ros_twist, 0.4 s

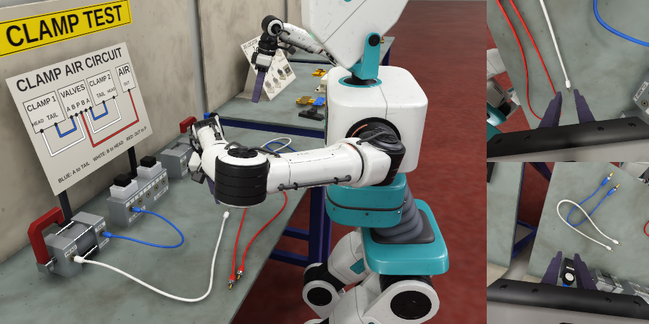R 388 -431 192, 24 0 -97, 0 100 0, 30. L 408 67 65, -3 -37 -93, 100 -8 0, 30. Base. Camera 177 1015 677, 16 -87 -46, -99 -16 -4

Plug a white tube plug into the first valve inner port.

right_twist: {linear: {x: 0.000, y: 0.000, z: 0.000}, angular: {x: 0.00, y: 0.00, z: 0.00}}
right_gripper: {position: 0.030}
left_twist: {linear: {x: 0.007, y: -0.004, z: -0.024}, angular: {x: -0.02, y: 0.01, z: 0.02}}
left_gripper: {position: 0.030}
cmd_vel: {linear: {x: 0.000, y: 0.000}, angular: {z: 0.000}}
